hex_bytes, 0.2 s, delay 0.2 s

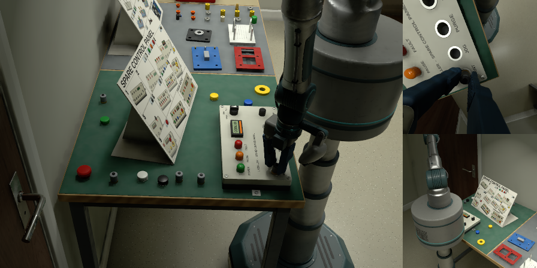R 249 844 877, 0 100 0, 76 0 -65, 19. Base. Camera 911, 3 64 77, 100 -4 0

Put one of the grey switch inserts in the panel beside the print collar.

7FF7FF81E800800800FF7800800800
